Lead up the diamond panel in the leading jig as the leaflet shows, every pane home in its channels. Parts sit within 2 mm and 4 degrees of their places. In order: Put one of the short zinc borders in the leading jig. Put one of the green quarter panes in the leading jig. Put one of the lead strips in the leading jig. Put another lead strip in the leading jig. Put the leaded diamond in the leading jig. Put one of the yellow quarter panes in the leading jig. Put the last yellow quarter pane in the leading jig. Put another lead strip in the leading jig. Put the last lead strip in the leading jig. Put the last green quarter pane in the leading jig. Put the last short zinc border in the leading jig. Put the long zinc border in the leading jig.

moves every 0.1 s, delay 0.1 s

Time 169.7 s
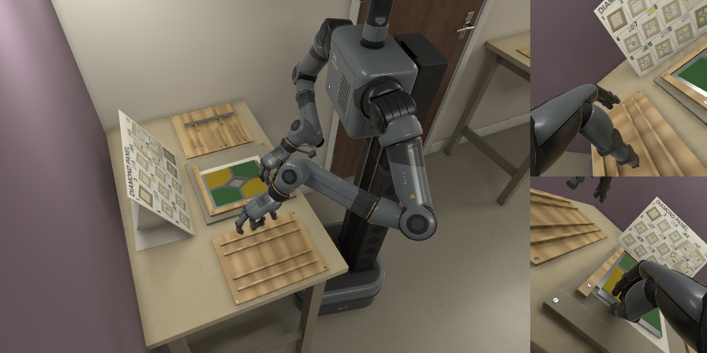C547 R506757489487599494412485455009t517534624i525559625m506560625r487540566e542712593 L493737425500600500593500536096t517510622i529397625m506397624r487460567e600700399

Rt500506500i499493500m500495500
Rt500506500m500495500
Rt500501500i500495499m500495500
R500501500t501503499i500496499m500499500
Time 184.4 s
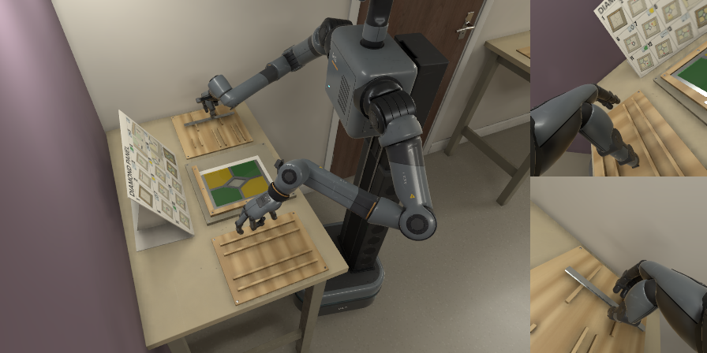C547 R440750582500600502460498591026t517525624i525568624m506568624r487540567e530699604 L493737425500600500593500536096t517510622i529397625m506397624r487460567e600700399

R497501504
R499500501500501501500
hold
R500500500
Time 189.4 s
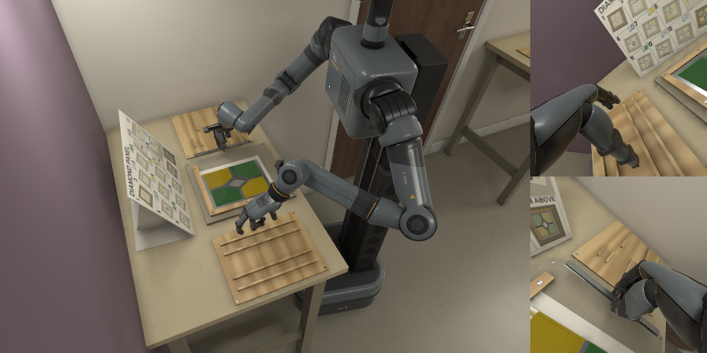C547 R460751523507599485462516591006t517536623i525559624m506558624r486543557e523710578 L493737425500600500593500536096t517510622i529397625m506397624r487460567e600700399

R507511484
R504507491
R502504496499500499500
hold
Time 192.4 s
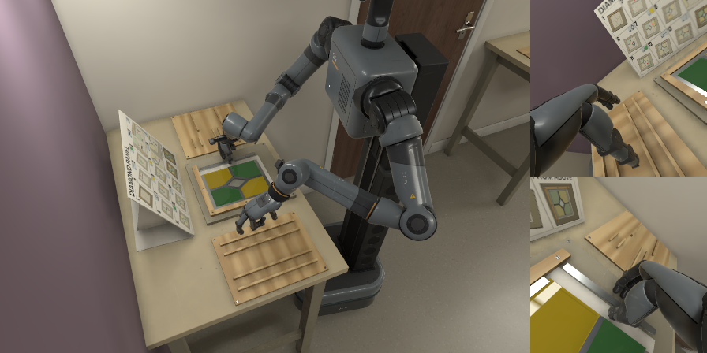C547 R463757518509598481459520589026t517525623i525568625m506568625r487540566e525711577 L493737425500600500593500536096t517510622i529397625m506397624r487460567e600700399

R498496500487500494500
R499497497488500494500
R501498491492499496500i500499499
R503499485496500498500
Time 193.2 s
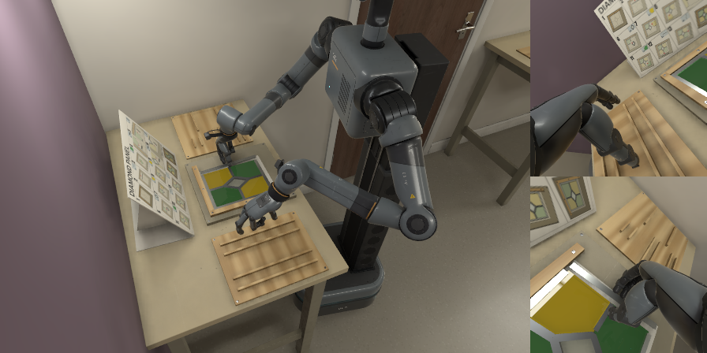C547 R464756510517592464462540583026t517525623i525568624m506568625r487540567e525712574 L493737425500600500593500536096t517510622i529397625m506397624r487460567e600700399

R502499493
R500499496
hold
hold
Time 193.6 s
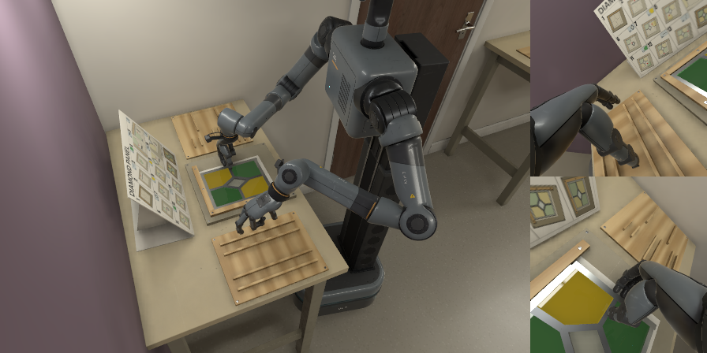C547 R465755507517592464462540584027t517525623i525569624m506570625r487540567e525712572 L493737425500600500593500536096t517510622i529397625m506397624r487460567e600700399

hold
Rm500498499
R500500501
R500500504m500497499
R499495506i500500501
R498487507m500499500
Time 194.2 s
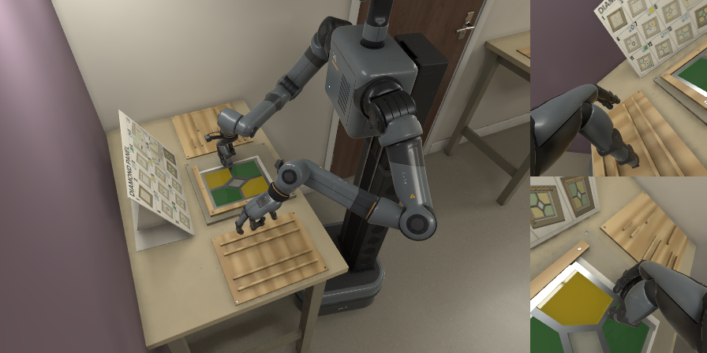C547 R464755509517592464462540583026t517525623i525569625m506567624r487540567e525712573 L493737425500600500593500536096t517510622i529397625m506397624r487460567e600700399

R498483506m500501500
R499484504i500500499
R499488502
hold
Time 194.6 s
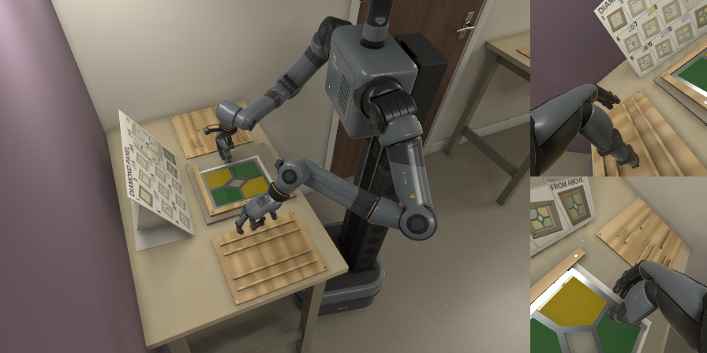C547 R464748510517591463462540583026t517525623i525568624m506568624r487540567e524712574 L493737425500600500593500536096t517510622i529397625m506397624r487460567e600700399

hold
hold
R503500501504496502500
R507500503508492504500
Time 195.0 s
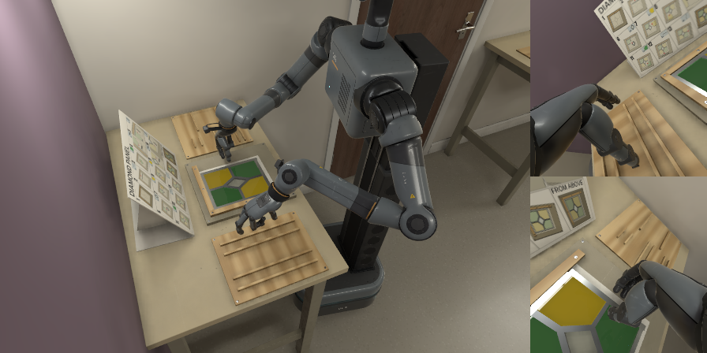C547 R464748511517592466460538583026t517525623i526569624m506568624r487540567e524712574 L493737425500600500593500536096t517510622i529397625m506397624r487460567e600700399

R513500505512488507500
R517501506516484510500
R519502507517482513500e496492517
R519502508516482514500e496491518
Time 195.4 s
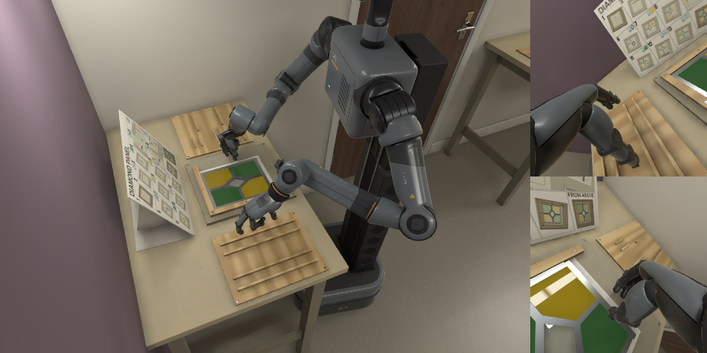C547 R470749514508599490438513578026t517525623i526569624m506568624r487540567e523709580 L493737425500600500593500536096t517510622i529397625m506397624r487460567e600700399

R519503509515483514500e497491518
R519503509514483515500
R519503509513482516500
R520504508511482516500
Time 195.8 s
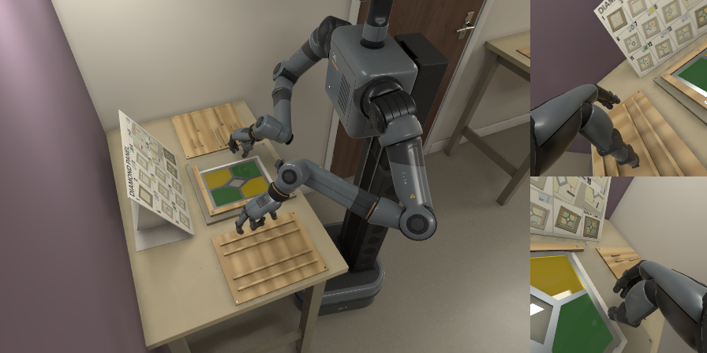C547 R478750518485598511421481558026t517525623i526569624m506568624r487540567e522705588 L493737425500600500593500536096t517510622i529397625m506397624r487460567e600700399

R522505509508479513500
R525507510504477509500
R526509509502476504500e502479531
R524510507500477501500e501478528
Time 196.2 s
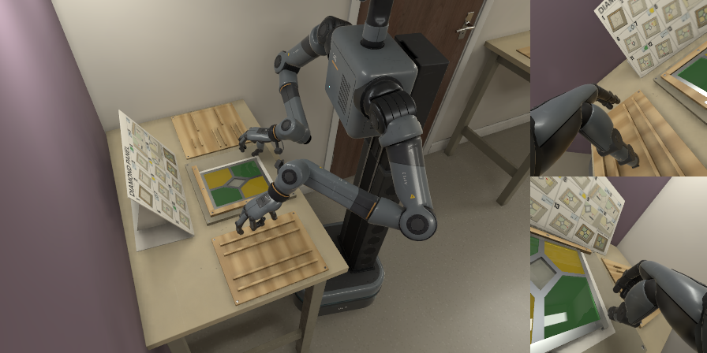C547 R488752522467594510410465527026t517525623i526569624m506568624r487540567e524699599 L493737425500600500593500536096t517510622i529397625m506397624r487460567e600700399

R514510504500485500500e502485518
R504510501500493499500e501494507
R497507498
R493503497
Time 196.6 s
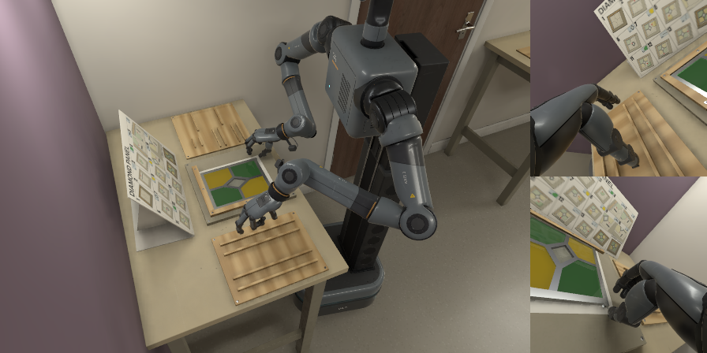C547 R491756523466594505407465514026t517525623i526569624m506568624r487540567e524695603 L493737425500600500593500536096t517510622i529397625m506397624r487460567e600701399

R492501497
R494501498
R497500498
hold
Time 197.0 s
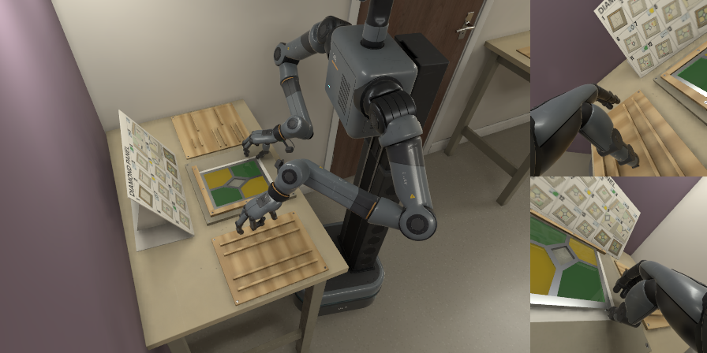C547 R489756522466594505407466514027t516525623i526569624m506568624r487540567e523695602 L493737425500600500593500536096t517510622i529397625m506397624r487460567e600700399

R502499501
R505497502
R506491503
R506485503
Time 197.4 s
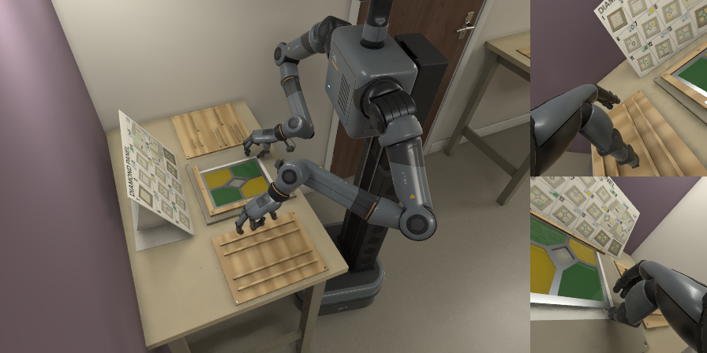C547 R490755522466594505407466514027t517525623i526569624m506568624r487540567e524695603 L493737425500600500593500536096t517510622i529397625m506397624r487460567e600701399

R505483502
R504485502e498494503
R502491501
hold
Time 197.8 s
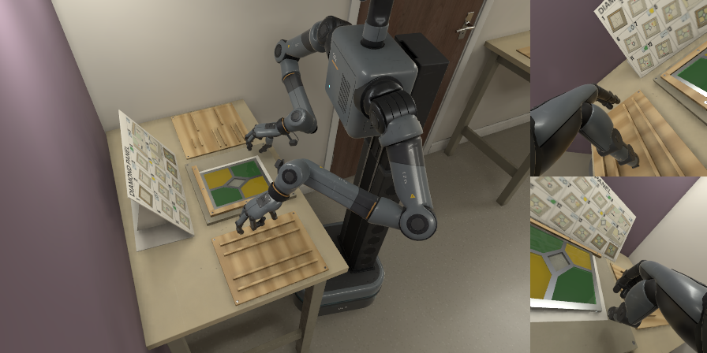C547 R492749523466594505407466514027t517525623i526569624m506568624r487540567e524693605 L493737425500600500593500536096t517510622i529397625m506397624r487460567e600700399

hold
hold
R500497501t500494500i501506500m500507500
R499493501500499500500t500488500i501512500m500512500
R496485503499497499500t500483500i502516500m500517500
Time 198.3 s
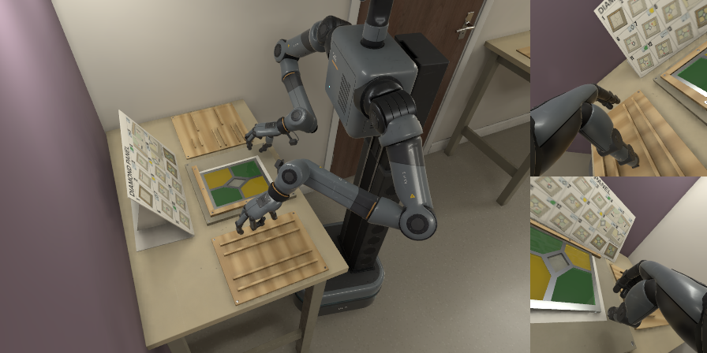C547 R492748523466594505407466514032t517523623i526572624m506572624r487540567e524692606 L493737425500600500593500536096t517510622i529397625m506397624r487460567e600700399

R491479507499494498500t500482500i502518500m500518500
R485475513500490496500t500484500i501515500m500516500
R479473517500487495500
R473476522500483493500
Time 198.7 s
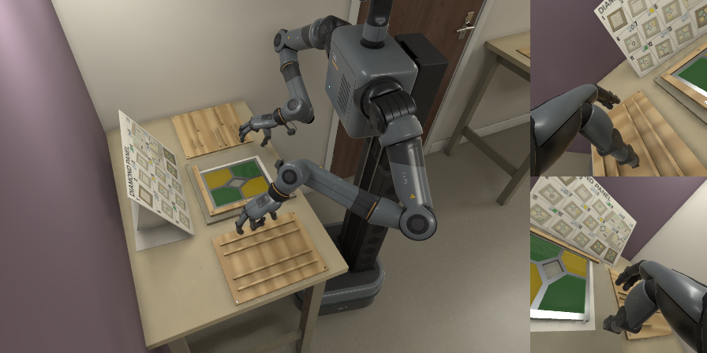C547 R487739527470595501405470503073t516502624i528592624m506592624r487540567e524677616 L493737425500600500593500536096t517510622i529397625m506397624r487460567e600700399

R468481526501479491500
R465489529502476491500
R464495530502475490500
R462498531503474490500
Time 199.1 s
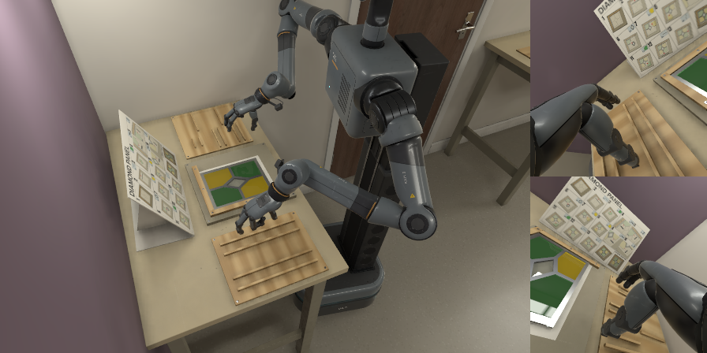C547 R474732538483598496406483472079t516499624i528594624m506595624r487540567e531648625 L493737425500600500593500536096t517510622i529397625m506397624r487460567e600700399

R462498530504475491500
R466497527504479493500
R472497521503483495500
R481499515503488497500
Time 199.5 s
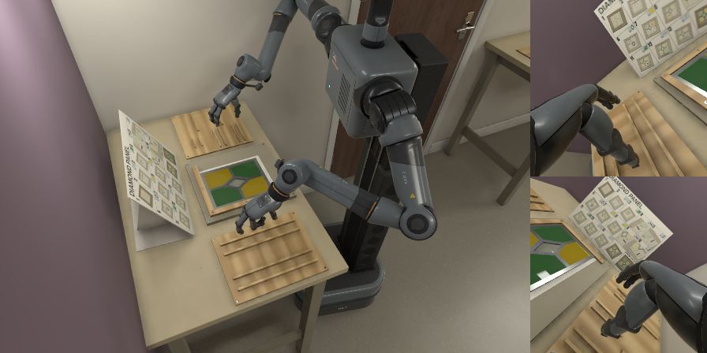C547 R460731550497600498419496441079t516499624i528594624m506595624r487540567e531639624 L493737425500600500593500536096t517510622i529397625m506397624r487460567e600700399

R489500509502493498500
R495500505
R498500502
hold
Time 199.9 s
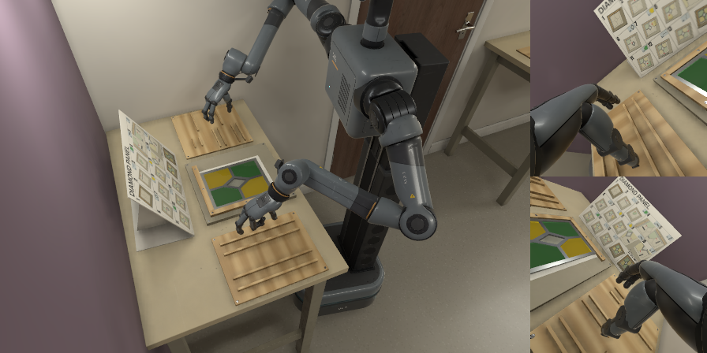C547 R456731554499600500425499434079t516499624i528594624m506595624r487540567e529637623 L493737425500600500593500536096t517510622i529397625m506397624r487460567e600700399

hold
hold
hold
hold
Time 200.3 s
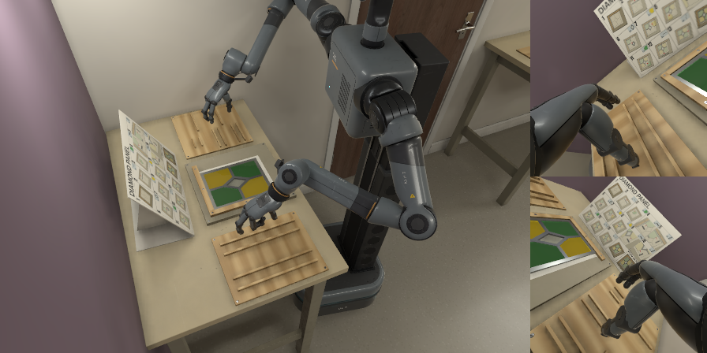C547 R456731554499600500425499434079t516499624i528594624m506595624r487540567e529638623 L493737425500600500593500536096t517510622i529397625m506397624r487460567e600700399

hold
hold
hold
hold
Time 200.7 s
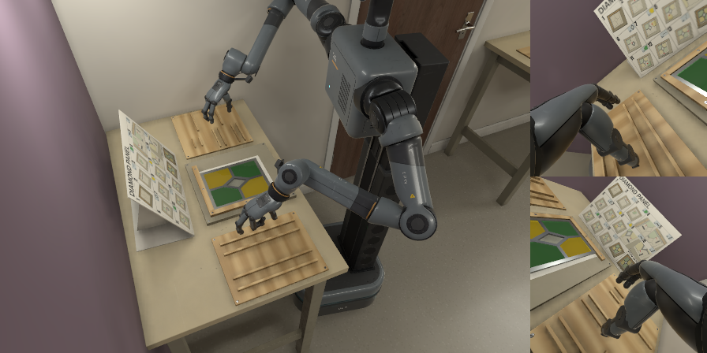C547 R456731554499600500425499434079t516499624i528594624m506595624r487540567e529638623 L493737425500600500593500536096t517510622i529397625m506397624r487460567e600700399

done
